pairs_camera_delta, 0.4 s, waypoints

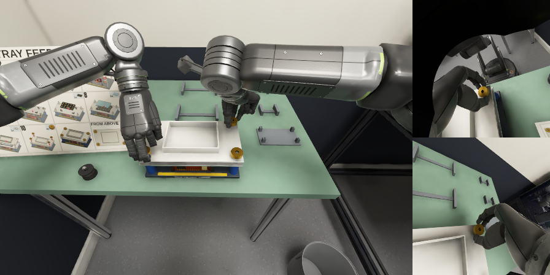R 76 -51 490, 0 69 72, 56 -60 57, 26, tips 15 26 124, 25 67 125, 7 67 124, -10 43 56, -22 42 51. L -152 29 413, 0 69 72, -25 -70 67, 25, tips 17 -27 124, 25 -66 126, 6 -68 125, -10 -43 56, -22 -42 51. Base. Head 1 35. Camera 422, 0 -69 -72

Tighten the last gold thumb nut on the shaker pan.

R: position x=+2 y=+0 z=+0 rotation rx=-0.4 ry=-35.7 rz=-37.2 grip=+5 thumb thumb_x=+0 thumb_y=-1 thumb_z=-1 index index_x=+0 index_y=+3 index_z=+0 middle middle_x=+0 middle_y=+2 middle_z=+0 ring ring_x=+0 ring_y=-2 ring_z=+3 little little_x=+0 little_y=-1 little_z=+2 | L: position x=+1 y=+1 z=-1 rotation rx=-0.3 ry=-35.6 rz=-36.9 grip=+6 thumb thumb_x=-1 thumb_y=+2 thumb_z=+0 index index_x=+0 index_y=-4 index_z=+0 middle middle_x=+0 middle_y=-2 middle_z=+0 ring ring_x=+0 ring_y=+0 ring_z=+1 little little_x=+1 little_y=+0 little_z=+0 | base forward=+0 left=+0 turn_left=+0.0
